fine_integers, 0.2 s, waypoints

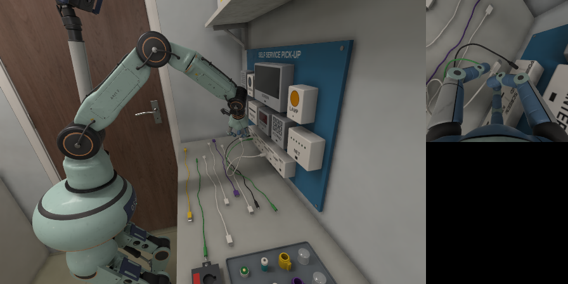R 573 211 155, 15 55 -82, 97 5 22, 22, tips 0 -23 146, -10 -5 127, -19 11 147. Base. Camera 319 -678 539, 12 90 -42, 98 -17 -9
57324,21132,15470,-18432,-20756,-7769,2170,0,-2281,14647,-988,-535,12660,-1949,1123,14706,0,0,0

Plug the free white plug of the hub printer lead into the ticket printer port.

58105,21115,14873,-17095,-21967,-7959,2171,0,-2287,14650,-1011,-541,12635,-1961,1121,14702,-6,-2,0
